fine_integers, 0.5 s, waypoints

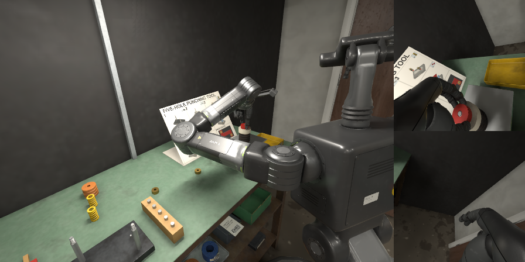R 383 -484 334, 0 0 -100, 100 0 0, 96, tips 15 -12 123, 23 106 124, 6 106 125, -10 40 67, -21 39 60. L 443 92 177, 0 0 -100, -95 32 0, 27, tips 15 -25 124, 25 -65 125, 6 -68 125, -10 -41 57, -22 -41 51. Base. Camera -298 551 553, 87 -25 -42, -31 -95 -7
38253,-48361,33412,-22194,-22187,4,9600,1505,-1229,12299,2326,10551,12430,588,10614,12531,-1004,4007,6660,-2103,3930,5970,44342,9165,17708,18238,-25538,13,2711,1537,-2477,12373,2490,-6543,12511,579,-6832,12494,-961,-4123,5661,-2181,-4131,5132,0,0,0

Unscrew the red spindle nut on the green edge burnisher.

38273,-48330,33431,-22203,-22202,7,9600,1493,-1193,12310,2312,10562,12425,594,10616,12531,-1010,4021,6678,-2159,3928,5943,44324,9259,17735,28943,-12197,-69,1268,1746,-5623,11225,2189,-4955,12016,588,-5131,11809,-1015,-4234,5610,-2135,-4087,5135,-6,6,6
